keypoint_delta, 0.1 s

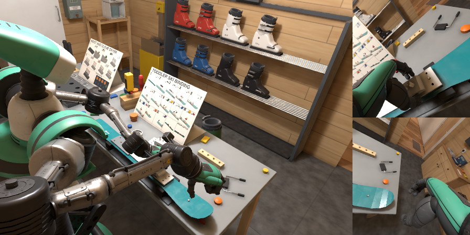R 112 591 496, 1 100 1, 92 -1 39, 56, tips 15 11 124, 24 82 125, 6 83 125, -10 40 66, -21 39 60. L -36 744 728, 1 100 1, -71 2 -70, 52, tips 15 -13 124, 24 -79 125, 6 -80 126, -10 -41 59, -22 -40 54. Base. Camera 817, 3 55 83, 100 -5 0

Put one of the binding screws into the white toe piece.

R500500500t500500500i500499500m500500500r500501500l500500500 L500500500497500497503500503t500500500i500500500m500499500r500501504l500500502 B500500500
